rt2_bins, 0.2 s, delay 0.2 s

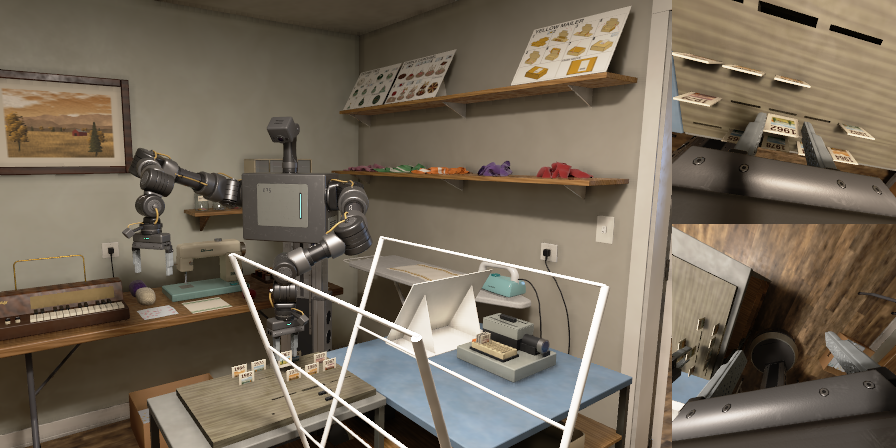R 580 -255 1145, 0 0 -100, 0 -100 0, 110. L 500 168 884, 1 0 -100, 78 -63 1, 49. Base. Camera 1836 760 1502, -94 -30 -14, -30 95 0

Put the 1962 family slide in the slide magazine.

0 128 128 128 128 128 128 0 122 154 146 128 128 128 150 128 128 128
